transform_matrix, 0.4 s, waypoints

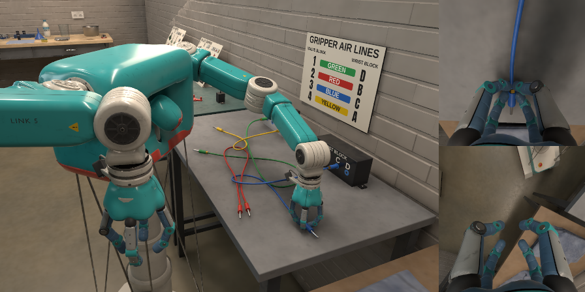R 335 -442 249, -1 0 -100, 91 42 -1, 37, tips 0 -25 124, 25 0 123, 0 25 123, -25 0 123. L 542 18 12, 2 -3 -100, -3 100 -3, 10, tips 0 10 121, 9 0 121, 0 -14 123, -15 0 122. Base. Camera 595 -760 614, -34 83 -44, 93 38 0
right matrix: -0.415 0.910 -0.007 0.335 0.910 0.415 -0.001 -0.442 0.002 -0.007 -1.000 0.249; gripper: 0.037; thumb: 0.000 -0.025 0.124; index: 0.025 0.000 0.123; middle: 0.000 0.025 0.123; ring: -0.025 0.000 0.123
left matrix: -0.999 -0.034 0.023 0.542 -0.035 0.999 -0.026 0.018 -0.022 -0.026 -0.999 0.012; gripper: 0.010; thumb: 0.000 0.010 0.121; index: 0.009 0.000 0.121; middle: 0.000 -0.014 0.123; ring: -0.015 0.000 0.122
base: 0.000 0.000 0.000

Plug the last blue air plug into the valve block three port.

right index: 0.026 0.000 0.123; ring: -0.025 0.000 0.124
left matrix: -0.999 -0.043 0.022 0.539 -0.043 0.999 -0.023 0.022 -0.021 -0.024 -0.999 0.051; gripper: 0.000; thumb: 0.000 -0.005 0.112; index: -0.012 0.000 0.106; middle: 0.000 0.012 0.106; ring: 0.010 0.000 0.107
